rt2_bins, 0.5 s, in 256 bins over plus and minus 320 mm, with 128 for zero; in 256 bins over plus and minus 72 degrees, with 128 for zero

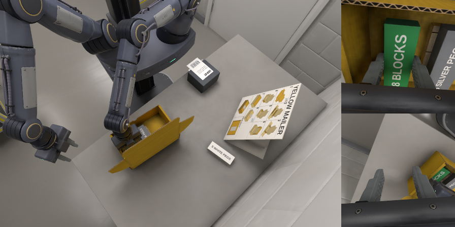R 357 -506 206, 14 9 -99, -64 77 -2, 44. L 410 -311 36, 17 1 -98, -2 100 0, 41. Base. Camera 699 -299 964, -32 21 -92, 55 83 0

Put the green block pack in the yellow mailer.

0 128 128 128 128 128 128 152 128 128 125 128 128 128 132 128 128 128
